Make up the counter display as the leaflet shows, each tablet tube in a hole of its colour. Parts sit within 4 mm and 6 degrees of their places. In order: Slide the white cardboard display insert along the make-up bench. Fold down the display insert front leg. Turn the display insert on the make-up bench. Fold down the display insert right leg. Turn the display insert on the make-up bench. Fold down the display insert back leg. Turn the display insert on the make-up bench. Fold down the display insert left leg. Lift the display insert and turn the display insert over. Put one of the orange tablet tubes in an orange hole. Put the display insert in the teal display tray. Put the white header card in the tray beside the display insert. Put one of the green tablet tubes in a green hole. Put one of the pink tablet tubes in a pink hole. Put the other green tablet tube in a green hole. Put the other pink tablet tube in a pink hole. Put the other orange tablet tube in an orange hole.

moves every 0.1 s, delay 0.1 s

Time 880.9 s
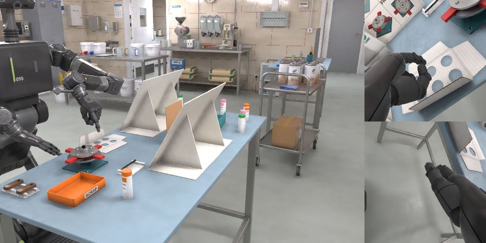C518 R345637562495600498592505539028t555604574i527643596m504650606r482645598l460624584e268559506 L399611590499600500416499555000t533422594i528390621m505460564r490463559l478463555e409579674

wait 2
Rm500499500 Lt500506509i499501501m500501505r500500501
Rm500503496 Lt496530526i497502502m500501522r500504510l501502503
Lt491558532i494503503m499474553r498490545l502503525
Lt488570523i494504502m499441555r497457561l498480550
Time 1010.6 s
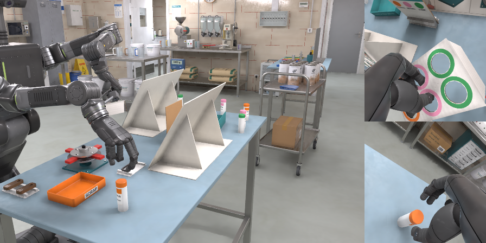C518 R458596456500600501585501447049t515514624i524579625m507579625r490540566l479539559e360553491 L424581572471595485415468458000t515462624i516444625m506456573r490459564l479461558e415515646

R499513498
hold
R498502501499500500500
hold
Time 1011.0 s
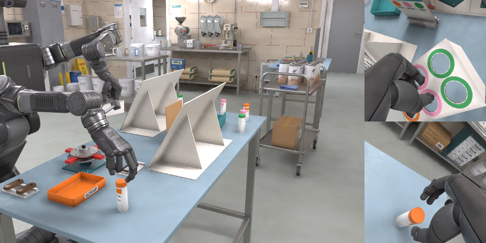C518 R458601453500600501584501445049t515514624i524579625m507579625r490540566l479539559e362554493 L424581572471595485415468458000t515462624i516444625m506456573r490459564l479461558e415515646

R498499501
hold
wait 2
R497498501
hold
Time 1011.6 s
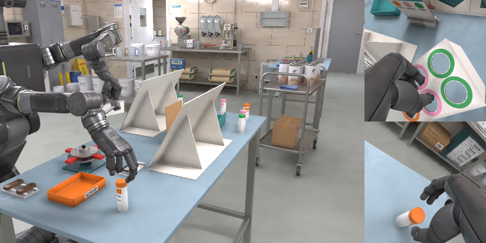C518 R458602453500600500584500445049t515514624i524579625m507579625r490540566l479539559e362554493 L424581572471595485415468458000t515462624i516444625m506456573r490459564l479461558e415515646

hold
hold
R499501502t500504500i500498500m500497500
R499505502t500505500m499498500
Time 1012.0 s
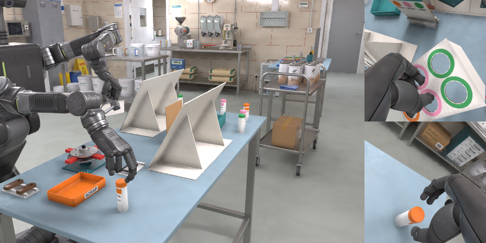C518 R457601453500600500584500445049t515514624i524579625m507579625r490540566l479539559e361554492 L424581572471595485415468458000t515462624i516444625m506456573r490459564l479461558e415515646

R499509501t501515499i499494500m499494499r500501498l500500499
R498511500t500501500i500499500m500499500r500501500l500499500
R499510501t500510499i499494500m500494499r500500498l500500499
R499507502t499494501i500501501m500501501r500500501l500500501
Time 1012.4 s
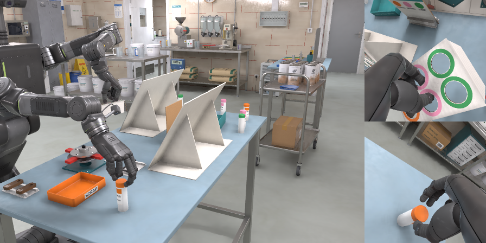C518 R458605453500600500584500445037t516523624i523575625m506574625r490541565l479539559e362555494 L424581572471595485415468458000t515462624i516444625m506456573r490459564l479461558e415515646

R499503502
hold
Rt500497500i500501500
hold
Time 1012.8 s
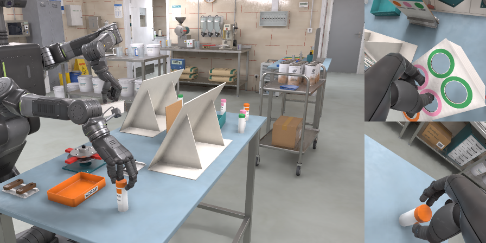C518 R458607453500600500584500445042t515518625i523575626m506575626r490540566l479539560e363555495 L424581572471595485415468458000t515462624i516444625m506456573r490459564l479461558e415515646

hold
Rt500506500i500494500m500495500
hold
Ri500494500m500494500
Rt500505500i500494500m500494500
Rt500504500
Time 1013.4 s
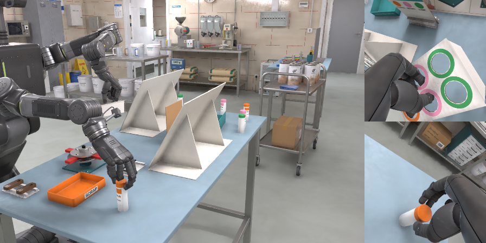C518 R458607453500600500584500445031t515524625i523570626m506570626r490540566l479539560e363555495 L424581572471595485415468458000t515462624i516444625m506456573r490459564l479461558e415515646

Rt500504499i500496499m500498499
Rt501513497i499494498m500495498r500500498l500500498
Rt502521494i499490497m500491496r500500497l501500497
Rt502518495i499492498
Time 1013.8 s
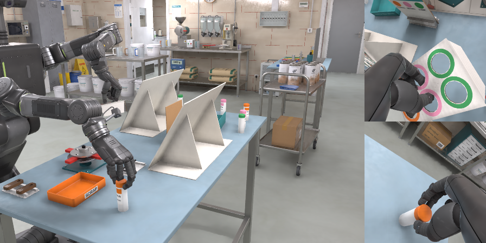C518 R458607453500600500584500445026t515526624i523566625m506567625r490540566l479539559e363555495 L424581572471595485415468458000t515462624i516444625m506456573r490459564l479461558e415515646

R498498501t501512497i499493498m500493498r500500497l501501497
Rt501510497r500500497
Ri499494499l500500498
Rt501510498i500495499m500494498r500500497l500500498
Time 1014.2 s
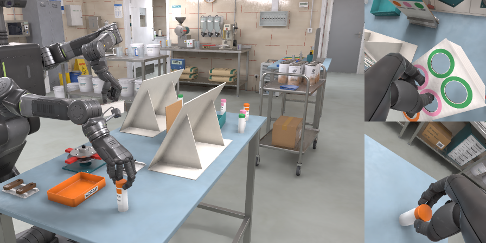C518 R458607453500600500584500445024t515527624i523565625m506567625r490540562l479540556e363555495 L424581572471595485415468458000t515462624i516444625m506456573r490459564l479461558e415515646

Rm500495498l500500498
Rr500501497l500501498
Rt501512497m500494498l500501498
Rt501518495i498492498m500491497r500501498
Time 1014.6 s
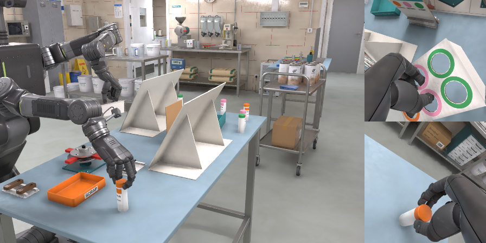C518 R458607453500600500584500445024t515526624i524565625m506567625r490541558l479541553e363555495 L424581572471595485415468458000t515462624i516444625m506456573r490459564l479461558e415515646

Rt501519495r500501498l500501499
Rt501519494i498490497m499490496l500501499
R498497501r500501499
R498489501
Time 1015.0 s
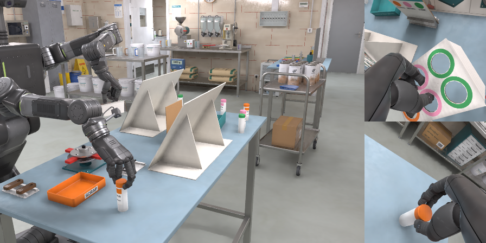C518 R458607453500600500584500445023t515527624i523565625m506567625r490542556l478542551e363555495 L424581572471595485415468458000t515462624i516444625m506456573r490459564l479461558e415515646

R497479502
R492468503
R484463506
R474464508t502521494i499490497m500489496r500501499e471511468
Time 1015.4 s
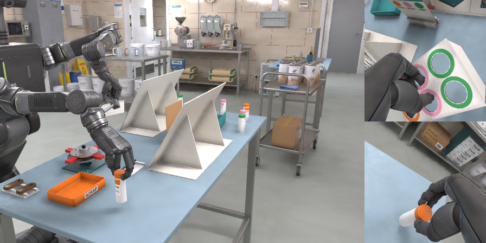C518 R457598454500600500584500445023t515527624i523565625m506566625r490542556l478542551e360555491 L424581572471595485415468458000t515462624i516444625m506456573r490459564l479461558e415515646

R466470511t502524492i499488496m500488495
R461477513t502526491i498487496m500486495
R458482514t502527491i498487496
R457489515
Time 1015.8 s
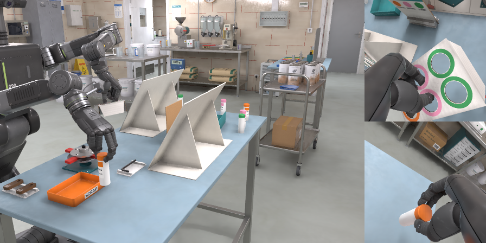C518 R443588458500600499584499445023t515527624i524564625m506566625r490543556l478542551e347560478 L424581572471595485415468458000t515462624i516444625m506456573r490459564l479461558e415515646

R455493515t503526491
R454495516t503524492i498488496m499487495 Lt500502500i500498500
R455495515t502522493i498489497m499488496e465508485
R455496515t502521494i498490497m500489496
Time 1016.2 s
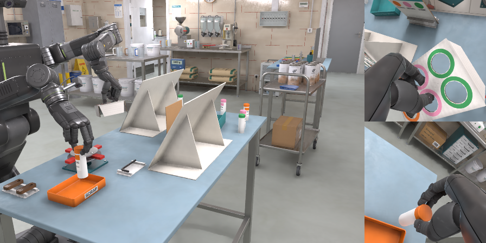C518 R426585464501600499584499445023t515527624i524564625m506566625r490543556l478542551e331563468 L424581572471595485415468458000t515462624i516444625m506456573r490459564l479461558e415516646

R455497515t502520494i499491497m500490496
R454498515t502519494 Lt500501500m500500501r500500502l500500501
R455498514
R455497514501499501500t501518495i498492498 Ll500500501
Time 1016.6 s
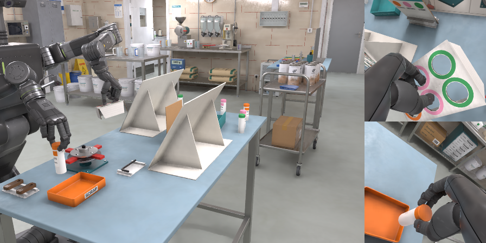C518 R408585469501600499584499445023t515527624i524564625m506566625r490543556l478542551e316565463 L424581572471595485415468458000t515464624i516442625m506456574r490459565l479461559e415515646

R456497514t501519494i498491497
R455497514t501521494
R455498514
R455498514i499490497m500489496
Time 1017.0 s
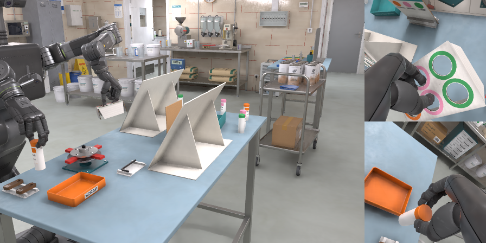C518 R390584474500600500584500446023t515527624i524564625m506566625r490543556l478542551e300562460 L424581572471595485415468458000t515464624i516442625m506456574r490459566l479461559e415515646

R457498514t502522493
R464498511
R473498509
R486499505
